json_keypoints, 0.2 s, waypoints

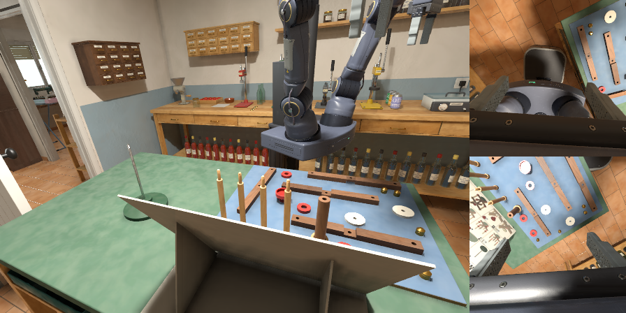R 391 -397 491, 0 0 -100, 0 100 0, 110. L 378 -9 469, 0 0 -100, 0 -100 0, 110. Base. Camera 636 -957 459, -74 53 -42, 61 79 -7
{"right": {"points": [390.8, -396.9, 610.9, 390.6, -461.6, 490.7, 390.5, -331.6, 491.0]}, "left": {"points": [378.3, -9.1, 588.5, 378.0, -73.8, 468.4, 378.0, 56.2, 468.7]}, "base": [0.0, 0.0, 0.000]}

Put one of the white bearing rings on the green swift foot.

{"right": {"points": [403.0, -385.9, 578.7, 402.1, -430.8, 458.7, 397.2, -341.0, 458.8]}, "left": {"points": [377.9, -8.5, 588.9, 377.7, -73.4, 468.8, 377.7, 56.6, 468.9]}}
